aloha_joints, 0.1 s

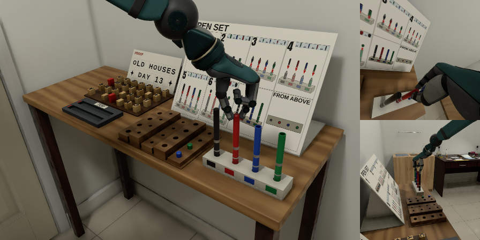R joints 23 38 87 18 0, 677 -247 954, 0 0 -100, 92 -39 0, 2, tips 16 34 124, 16 58 126, 6 44 66. Torso joints 605. Camera 322 -692 1257, 39 78 -48, 88 -48 -7
[0.404, 0.661, 1.518, 0.314, 0.003, 0.02, 0.016, 0.034, 0.124, 0.016, 0.058, 0.126, 0.006, 0.044, 0.066, 0.605]

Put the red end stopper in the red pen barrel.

[0.404, 0.667, 1.518, 0.308, 0.003, 0.00, 0.018, 0.041, 0.122, 0.017, 0.051, 0.124, 0.006, 0.045, 0.065, 0.605]
